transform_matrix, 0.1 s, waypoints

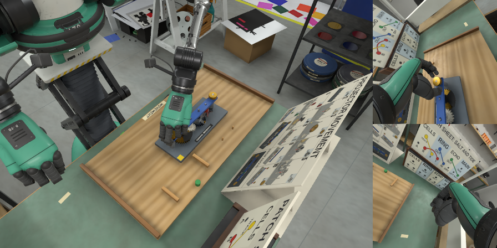R 531 -280 263, 0 0 -100, 100 0 0, 0, tips 21 44 80, 17 48 124, 6 44 75, -10 40 66, -22 38 60. L 533 13 101, 0 0 -100, -45 89 0, 35, tips 15 -22 124, 24 -71 125, 6 -71 125, -10 -41 64, -22 -40 58. Base. Camera 875 -282 724, -43 44 -79, 71 70 1
right matrix: -0.002 1.000 -0.001 0.531 1.000 0.002 0.004 -0.280 0.004 -0.001 -1.000 0.263; gripper: 0.000; thumb: 0.021 0.044 0.080; index: 0.017 0.048 0.124; middle: 0.006 0.044 0.075; ring: -0.010 0.040 0.066; little: -0.022 0.038 0.060
left matrix: -0.893 -0.450 -0.001 0.533 -0.450 0.893 0.000 0.013 0.001 0.001 -1.000 0.101; gripper: 0.035; thumb: 0.015 -0.022 0.124; index: 0.024 -0.071 0.125; middle: 0.006 -0.071 0.125; ring: -0.010 -0.041 0.064; little: -0.022 -0.040 0.058
base: 0.000 0.000 0.000

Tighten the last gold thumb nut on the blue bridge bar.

right matrix: -0.016 1.000 0.000 0.531 1.000 0.016 -0.002 -0.280 -0.002 0.000 -1.000 0.263; index: 0.017 0.047 0.125
left matrix: -0.550 -0.835 0.000 0.533 -0.835 0.550 0.001 0.013 -0.001 0.000 -1.000 0.101; thumb: 0.015 -0.021 0.124; index: 0.024 -0.072 0.125; middle: 0.007 -0.072 0.125; ring: -0.010 -0.041 0.065; little: -0.021 -0.040 0.058
base: 0.000 0.000 0.001
